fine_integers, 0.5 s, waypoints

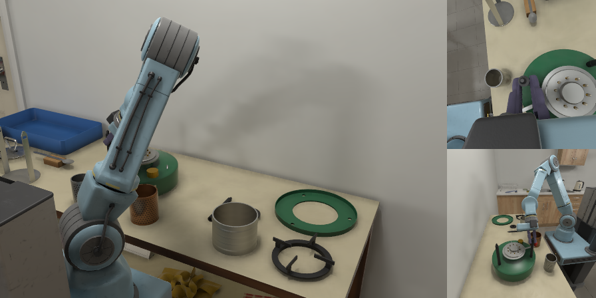R 408 251 174, 0 70 -71, 100 -1 0, 12. Camera -472 -569 668, 81 41 -41, 46 -89 1
40796,25108,17449,-17674,-17576,-7278,1239

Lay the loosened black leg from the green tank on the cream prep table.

40822,25061,17709,-16622,-18355,-6868,0
